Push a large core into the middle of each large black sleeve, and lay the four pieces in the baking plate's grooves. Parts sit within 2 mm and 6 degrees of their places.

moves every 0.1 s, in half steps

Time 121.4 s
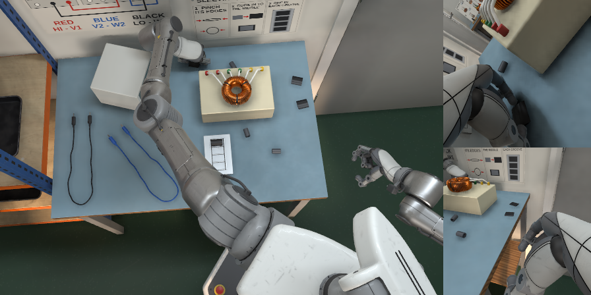C573 R595823332442582496493500600027t515521622i517581623m507547580r489543571e678773237 L468845438502597522400500509020t515475622i517424623m507453580r489457572e452765352

Lt500496500i500505500
Lt500499500i500502500
L500492496t500496499i501505498m500500498r500499498
L507468495500498500500t500494499i501506498m500500496r500500497
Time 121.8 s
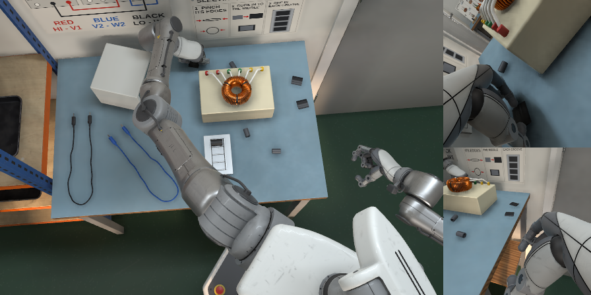C573 R595824332442582496493500600027t515521622i517581623m507547580r489543571e678773237 L468844438502598522400500509015t516472622i518428623m507453579r489456570e451765351

L518438490500496500500t500494499i501506499r500500497
L545424479500490500500t500501501i500498502m500500502r500500502e434478461
L576422468500484500500i499496502m500500502
L486514502500504500500m500500504
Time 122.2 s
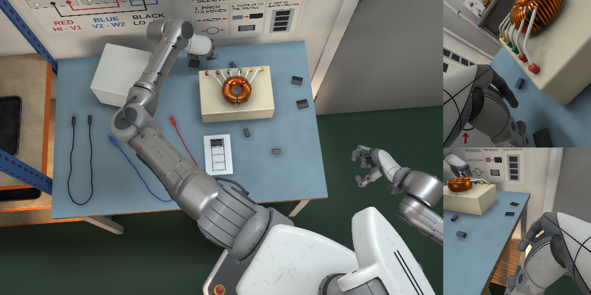C573 R595823332442582496493500600027t515521622i517581623m507547580r489543571e678773237 L478831434499597522400499502013t516470622i518428624m507453578r489456571e438761344

L451544517
Lt500501500
hold
hold
